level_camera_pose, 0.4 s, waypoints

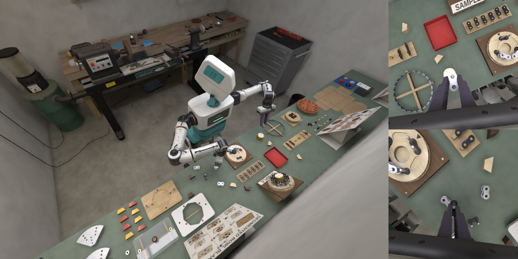R 166 1135 554, -1 100 -1, -28 -1 -96, 6. L 549 1042 858, 8 96 -26, -95 0 -30, 23. Base. Camera 2095, -1 79 61, 100 1 0
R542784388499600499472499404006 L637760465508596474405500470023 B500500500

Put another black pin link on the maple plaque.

R570785408500600500440500420004 L637760465508596474405499470018
